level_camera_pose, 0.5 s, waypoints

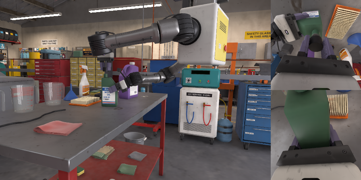R -151 142 1213, -91 42 5, 6 0 100, 58. L -192 8 1217, 0 100 0, -95 1 32, 34. Base. Camera 1135, 0 12 99, 100 -2 0
R462536553409542505506500600058 L452502554500600500405501532034 B500500500

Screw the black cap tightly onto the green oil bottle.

R462536553409542505506500600048 L452506554500600500405501532030
